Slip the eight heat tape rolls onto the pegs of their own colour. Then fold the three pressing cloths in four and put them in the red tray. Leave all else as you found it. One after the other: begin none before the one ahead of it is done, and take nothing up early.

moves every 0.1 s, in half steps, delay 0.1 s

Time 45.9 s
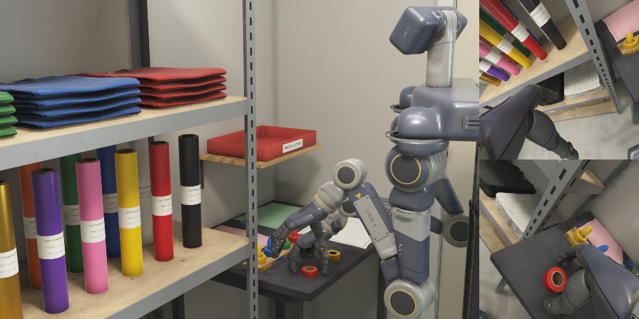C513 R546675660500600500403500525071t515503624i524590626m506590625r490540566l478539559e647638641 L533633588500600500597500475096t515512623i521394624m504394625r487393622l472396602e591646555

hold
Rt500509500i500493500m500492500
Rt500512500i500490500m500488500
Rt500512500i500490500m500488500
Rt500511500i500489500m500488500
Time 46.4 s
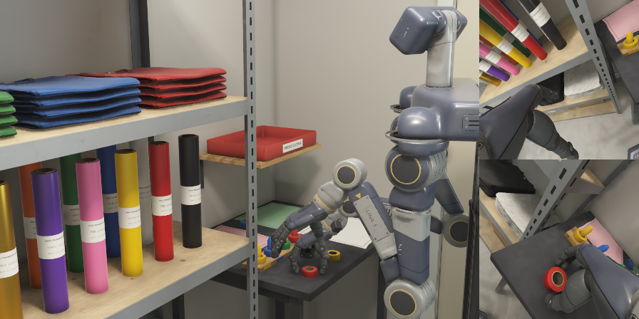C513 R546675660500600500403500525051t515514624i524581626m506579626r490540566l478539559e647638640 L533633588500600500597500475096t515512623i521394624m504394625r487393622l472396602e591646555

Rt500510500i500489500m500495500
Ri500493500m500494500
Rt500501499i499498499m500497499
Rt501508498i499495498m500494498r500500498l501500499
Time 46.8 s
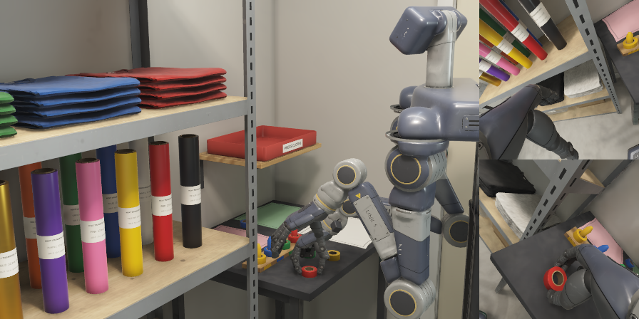C513 R546675660500600500403500526041t515518625i524574626m506574626r490540566l478539559e647638640 L533633588500600500597500475096t515512623i521394624m504394625r487393622l472396602e591646555

Rt501515497i499493498m500492497r500500497l501500497
Rt502518497i499493499r500500497
Rt501518497i499492499m500491498r500500497l501500497
Ri499491499r500500497
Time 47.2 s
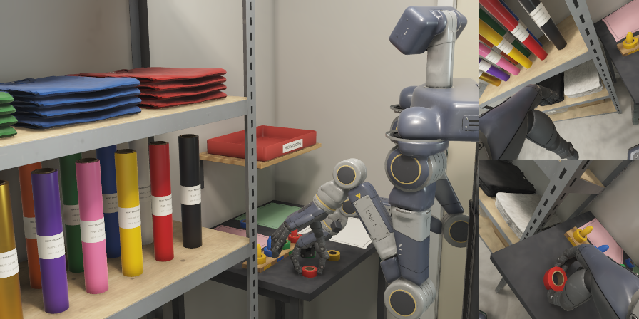C513 R546675660500600500403500526039t515519624i524573625m506573625r490540562l479539556e647638640 L533633588500600500597500475096t515512623i521394624m504394625r487393622l472396602e591646555

Rr500500497l501501498
Rr500500497l500500498
hold
R500488500r500501498l500501498
R500470500
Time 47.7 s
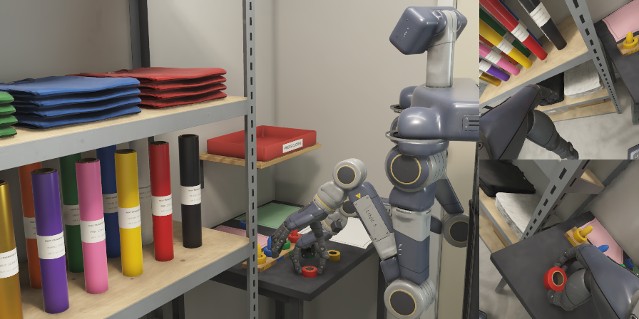C513 R547675660500600500403500526039t515519624i524572626m506572626r491540559l479539553e647638641 L533633588500600500597500475096t515512623i521394624m504394625r487393622l472396602e591646555

R500450508
R501434524r499501499l500501499
R501434544
R500446560
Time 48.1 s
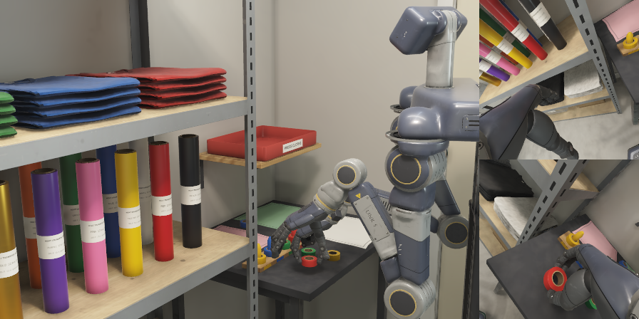C513 R546664664500600500403500526039t515519624i524572626m506572626r490541557l479541552e641641643 L533633588500600500597500475096t515512623i521394624m504394625r487393622l472396602e591646555

R498458572r500501499l500501499
R497464578
R497470584
R497476588
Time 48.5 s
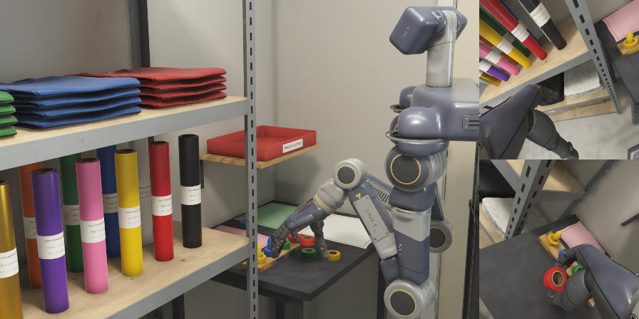C513 R546655680500600500403500525039t515519624i524572626m506572626r490542556l478542551e629645649 L533633588500600500597500475096t515512623i521394624m504394625r487393622l472396602e591646555

R495484588
R491490589
R487496589
R485500589
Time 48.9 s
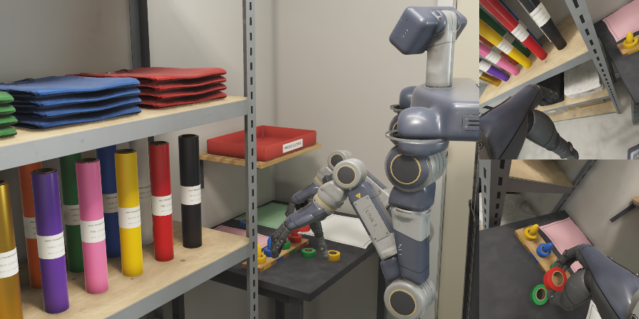C513 R544652699500600500403500525039t515519624i524572626m506572626r490542556l478542551e616646658 L533633588500600500597500475096t515512623i521394624m504394625r487393622l472396602e591646555

R487504581
R488506571
R491508555
R494512538
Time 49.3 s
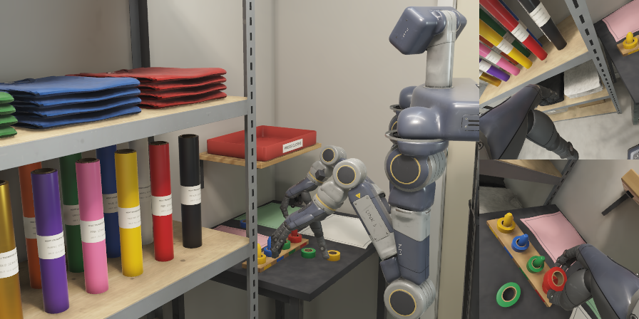C513 R541653717500600499403501525039t515519624i524572626m506572626r490542556l478542551e609645667 L533633589500600500597500475096t515512623i521394624m504394625r487393622l472396602e591646555

R497510522
hold
R500500500
hold
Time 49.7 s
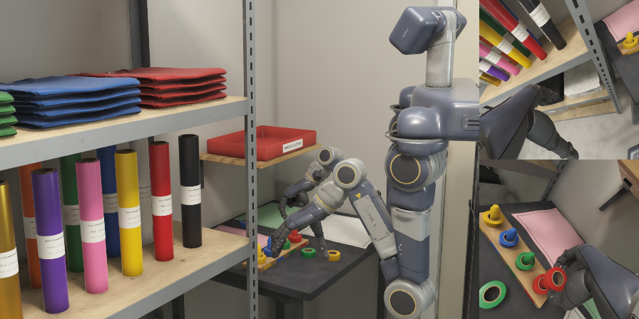C513 R541655721500600500403500525039t515519624i524572626m506572626r490542556l478542551e608645668 L533633588500600500597500475096t515512623i521394624m504394625r487393622l472396602e591646555

hold
hold
R502498498
R502498496
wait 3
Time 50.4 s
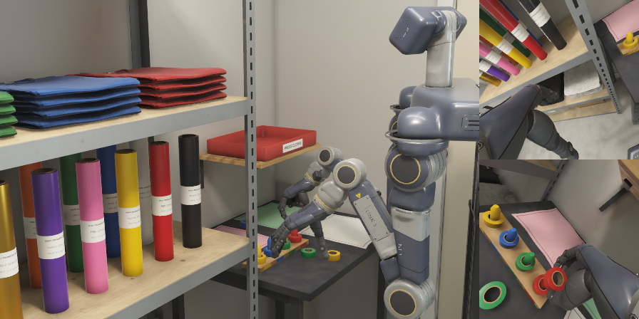C513 R541655720500600500403500526039t515519624i524572626m506572626r490542556l478542551e608645668 L533633588500600500597500475096t515512623i521394624m504394625r487393622l472396602e591646555

R502506498
R500516498
R500526498
R502532500
R502536500
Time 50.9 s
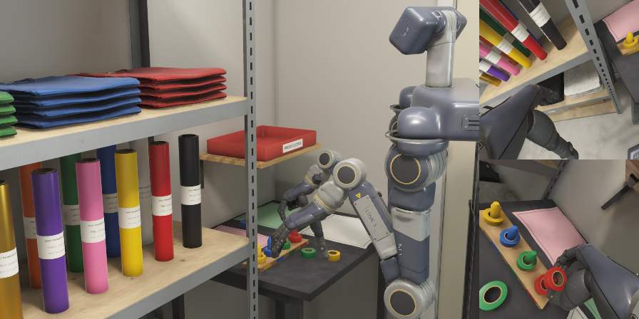C513 R540660720500600500403500526039t515519624i524572626m506572626r490542556l478542551e610645666 L533633588500600500597500475096t515512623i521394624m504394625r487393622l472396602e591646555

R502536498
R502526498
R502516498t502518496r500501499
R500506498
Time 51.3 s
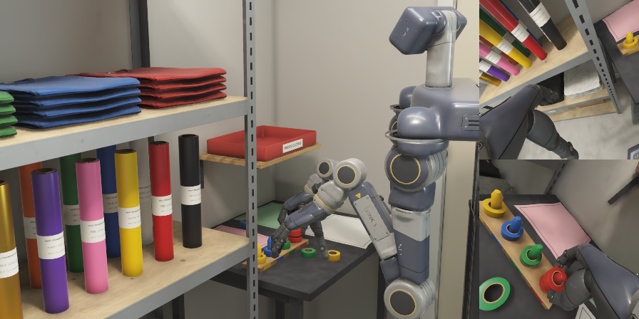C513 R540666720500600500403500525039t515519624i524572626m506572626r490542556l478542551e612646663 L533633588500600500597500475096t515512623i521394624m504394625r487393622l472396602e591646555

hold
R500502498
hold
Rt502513498i499494499m500493498
Rt501504500i500498500m500498500
Rt500499500i500501500m500501500
Rt500498500i500502500m500502500
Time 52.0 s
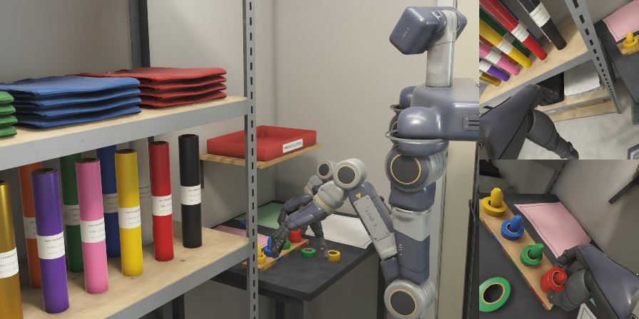C513 R540667720500600500403500526041t515517624i524573626m506573626r490543555l478542551e612646663 L533633588500600500597500475096t515512623i521394624m504394625r487393622l472396602e591646555

Rt500497500i500503500m500503500
Rt500496500i500504500m500504500
Rt500490500i500512500m500512500r500498504l500498504
Rt500490500i500514500m500513500r500499503l500499503
